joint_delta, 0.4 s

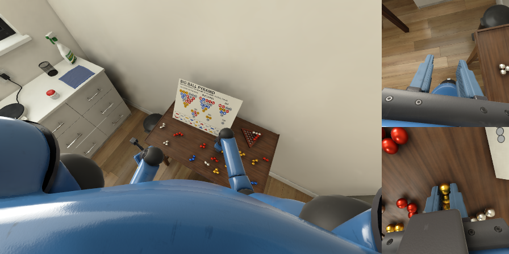R joints -14 1 85 0 -86 -42, 429 -129 18, 1 0 -100, 83 -55 1, 18. L joints -15 -33 136 -37 -98 -124, 268 304 190, 19 57 -80, 77 -59 -25, 40. Torso joints 796. Base. Head 9 62. Camera 94 10 903, 47 7 -88, 15 -99 0

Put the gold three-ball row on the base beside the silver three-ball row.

R563519556505415391482 L500501499500499500500 B500500500
